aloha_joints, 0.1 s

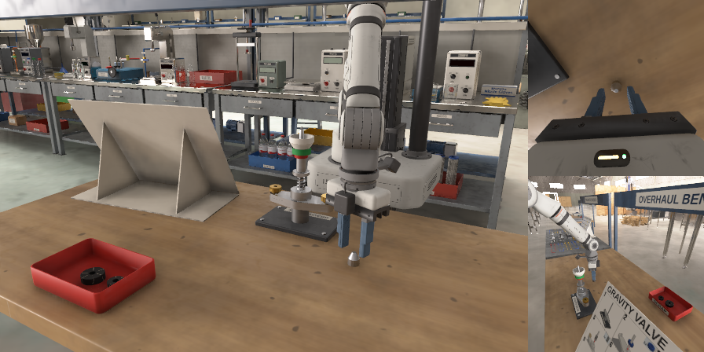R joints -20 36 103 0 42 -140, 567 183 41, 0 0 -100, 34 94 0, 40. Torso joints 505. Base. Camera 1275 421 420, -81 -50 -31, -52 85 -1
[-0.348, 0.629, 1.789, -0.007, 0.725, -2.446, 0.36, 0.505, 0.000, 0.000, 0.000]

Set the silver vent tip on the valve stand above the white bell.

[-0.349, 0.628, 1.792, -0.007, 0.723, -2.452, 0.36, 0.505, 0.000, 0.000, 0.000]
